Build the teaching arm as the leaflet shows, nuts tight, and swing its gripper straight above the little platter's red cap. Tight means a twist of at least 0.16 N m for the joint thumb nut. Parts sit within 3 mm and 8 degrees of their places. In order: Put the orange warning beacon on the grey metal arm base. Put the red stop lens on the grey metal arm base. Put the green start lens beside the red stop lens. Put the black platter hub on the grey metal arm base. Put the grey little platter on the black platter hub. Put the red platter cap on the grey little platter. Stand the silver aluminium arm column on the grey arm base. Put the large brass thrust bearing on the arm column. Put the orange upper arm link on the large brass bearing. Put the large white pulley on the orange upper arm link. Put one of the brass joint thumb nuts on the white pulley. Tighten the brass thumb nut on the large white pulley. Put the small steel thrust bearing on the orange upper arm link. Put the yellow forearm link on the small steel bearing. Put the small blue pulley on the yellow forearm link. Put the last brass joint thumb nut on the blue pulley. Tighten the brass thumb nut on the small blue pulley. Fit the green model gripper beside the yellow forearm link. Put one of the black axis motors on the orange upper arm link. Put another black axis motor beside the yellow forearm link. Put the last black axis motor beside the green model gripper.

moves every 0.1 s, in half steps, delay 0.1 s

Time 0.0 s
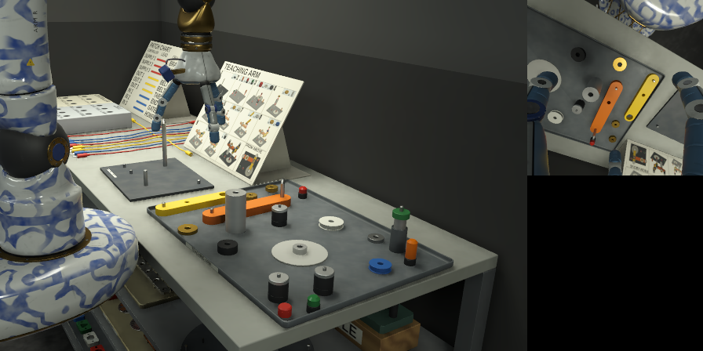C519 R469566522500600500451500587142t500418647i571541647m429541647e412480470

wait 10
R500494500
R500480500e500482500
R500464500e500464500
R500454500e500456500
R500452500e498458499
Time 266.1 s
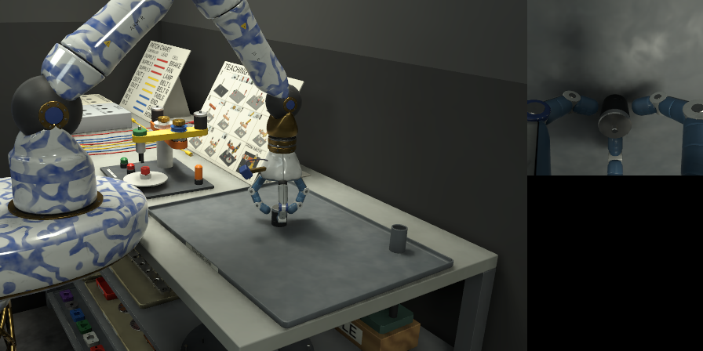C519 R512617533500600500492500600043t500470633i526515632m475515632e464492513

R500506500t500512500i490494500m510494500
Rt500501499i498499499m502499499
Rt500503497i494497495m506496495
Rt500508493i487493489m513492489
Rt500512493i483491488m517490488
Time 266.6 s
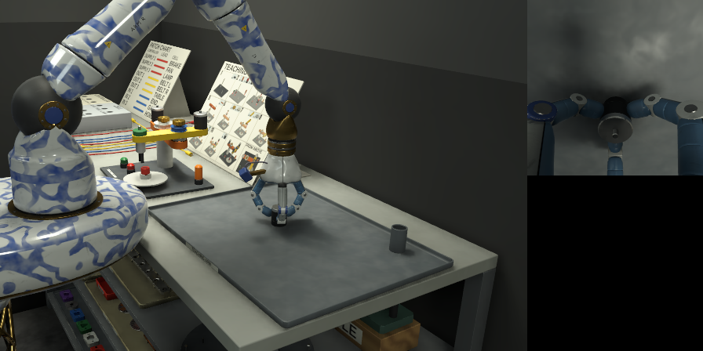C519 R512619533500600500492500600030t500478631i520511631m480511631e465492513

R500496500i485491490m516491490
R499486502
R494472503
R474464513
R453458527
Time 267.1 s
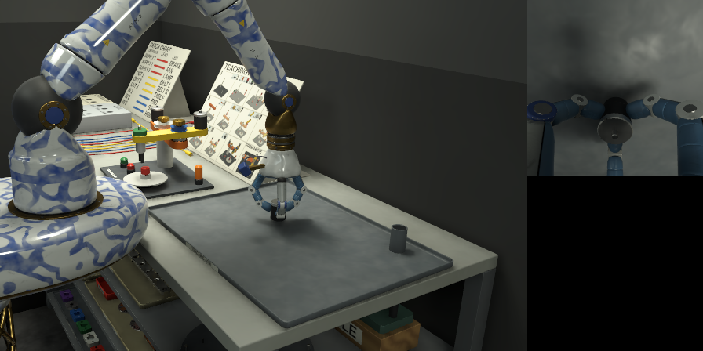C519 R511615533500600500492500600028t500478631i520511631m481511631e463491513

R431454542499502502500
R416452550
R408452552500502500500
R407454554
R409454555501502503500
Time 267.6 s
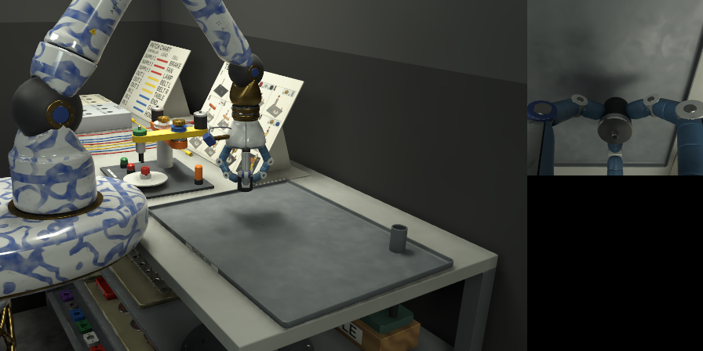C519 R490603545501600500494500600028t500478631i520511631m481511631e447481514

R408454557
R407454554499502502500
R407454554
R407456554499502502500
R409456555501502503500
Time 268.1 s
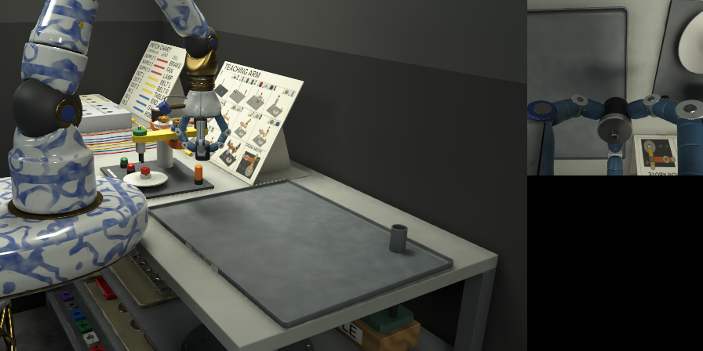C519 R465590560501600499496501600028t500478631i520511631m481511631e430474512

R409454555502502501500
R409454555
R406456556499502502500
R409458555
R420466547501502503500
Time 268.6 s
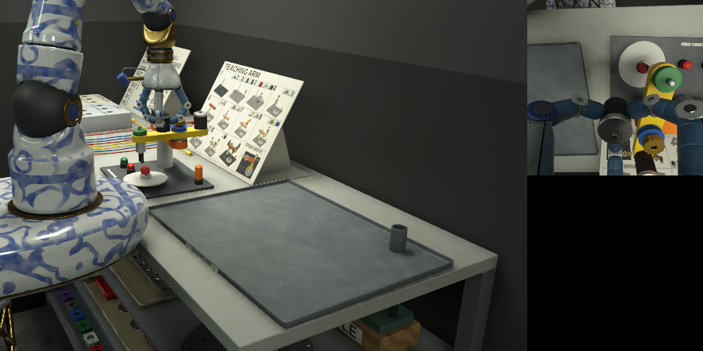C519 R443579574501600499497501600028t500478631i520511631m481511631e421471510

R436478538
R455490528
R472498519500500500500
R486500508
hold
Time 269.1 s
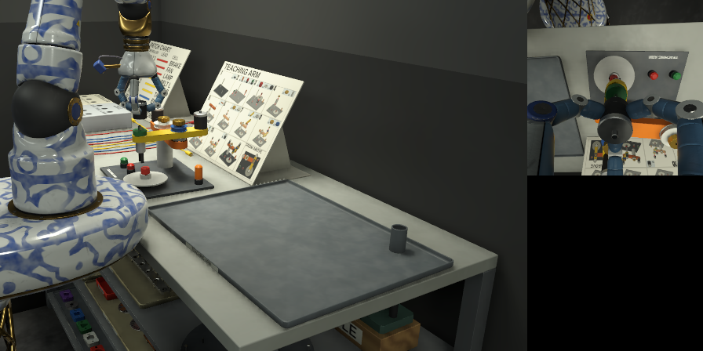C519 R427574583500600499498501600028t500478631i520511631m481511631e417472513

hold
hold
R501502498
R501508498
R501510498
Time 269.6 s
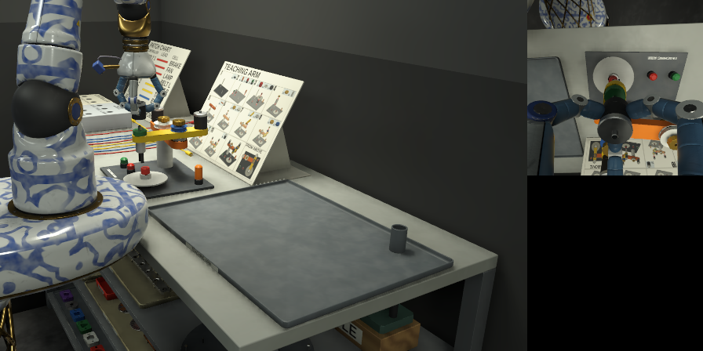C519 R427575583500600499498501600028t500478631i520511631m481511631e417472514

R501510498e493502505
R501510498501500498500
R501510498
R501510498
R500510500
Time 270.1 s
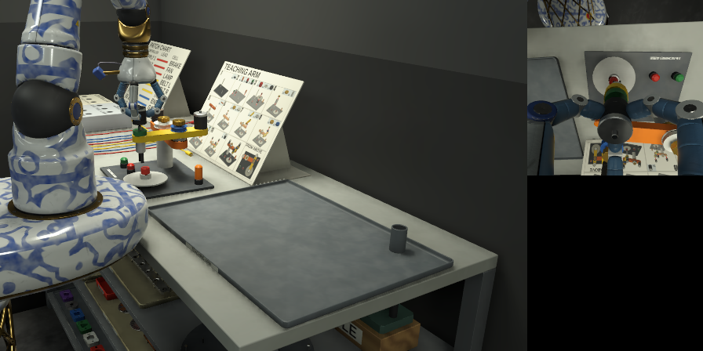C519 R427578583501600500498500600028t500478631i520511631m481511631e416472515

R500510500
R500510500
R500512500
R500512500
R502512501
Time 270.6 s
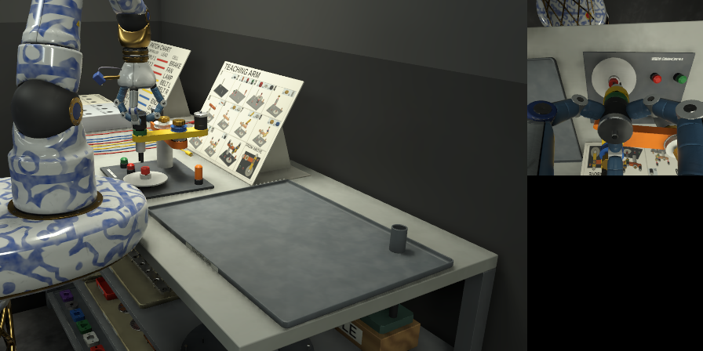C519 R427581583501600500498500600028t500478631i520511631m481511631e416473516

R500510500
R500512500
R502514501
R502516501
R502520501t500511493i485492492m514491491
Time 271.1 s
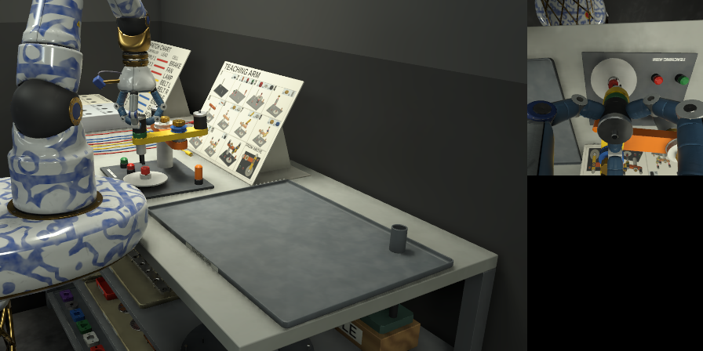C519 R427583583501600500498500600028t500478631i520510630m481511630e417473517

R502520501
Rt500511494i484492490m515492491
hold
hold
R504502502
R504492502
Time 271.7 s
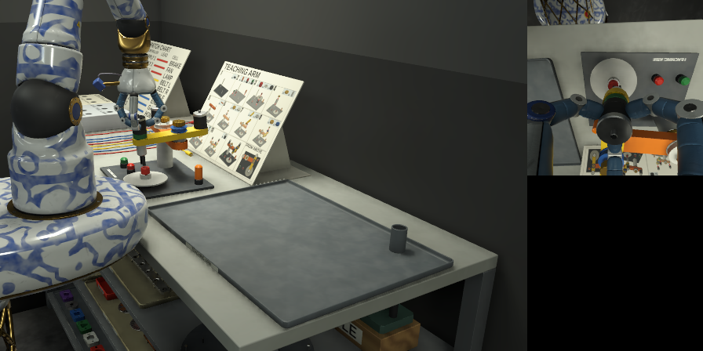C519 R427584583501600500499500600029t500477630i521510630m481511629e417474518

R506492501
R510496499
R513500498
R513502498
hold
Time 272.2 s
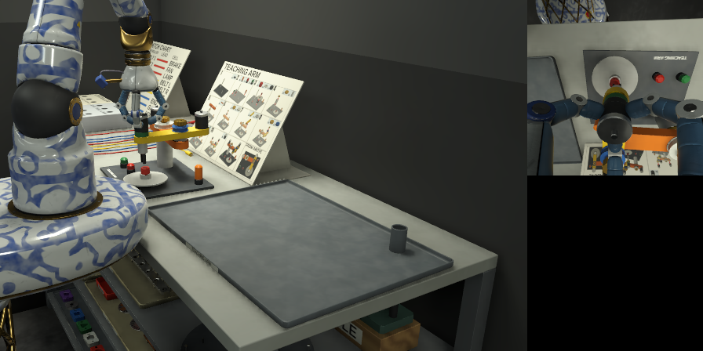C519 R428582583501600500498500600029t500478631i521510630m481511630e417473517

hold
hold
R503502499
R505502498
hold
hold
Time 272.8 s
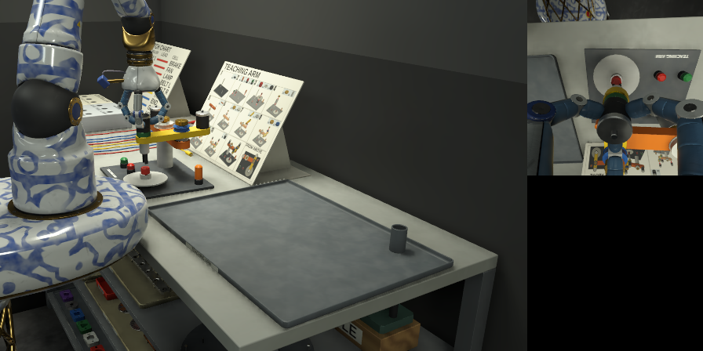C519 R429582583501600500498500600029t500478631i521510630m481511630e417473517

Ri483493490m515491490
hold
Rt500508496i487494493m512493493
R500500500t500503499i495498498m504497498
R500496500t500499500i501500500m500501500
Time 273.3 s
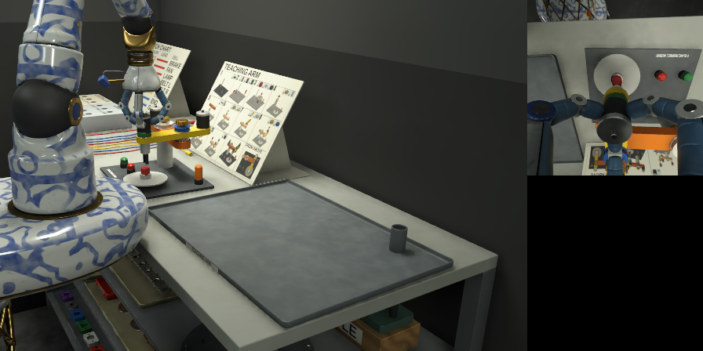C519 R430582583501600500498500600029t500478631i520510630m481511630e417473517

Rm499501500
Rt500498500i502501500m499501500
Rt500498500i502501500m498501500
Rt500496500i503502500m497502500
hold
Rt500497501i502502501m497502501
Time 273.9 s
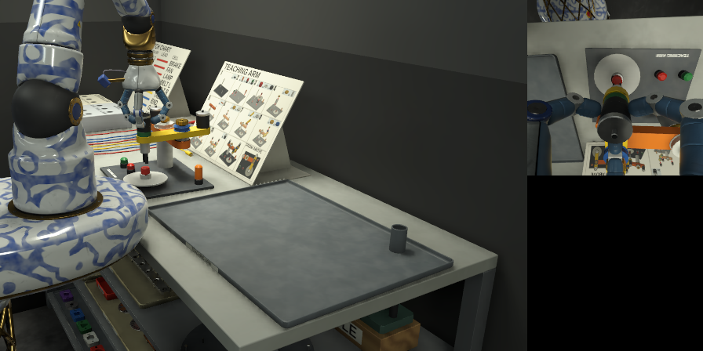C519 R430582583501600500498500600035t500474631i524511631m478513631e417473517

R500498500t500498501i501502501m497501501
R500488500i501502501m498501501
R500476500i501502501m498501501
R501460498
R497448496t500497501i502502501m498501501
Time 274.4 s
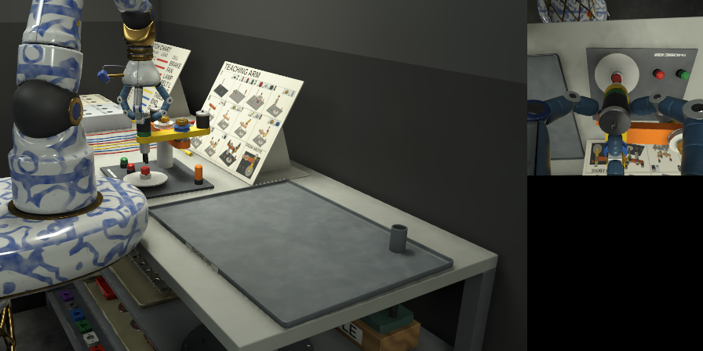C519 R429578583501600500498500600043t500471632i526514632m475515632e417473515

R482436488t500494505i507504507m493504507
R467426477t500489511i508505511m492505511
R461422472t500485513i513508512m487508512
R462426473499500502500i510506508m490506508
R468436476
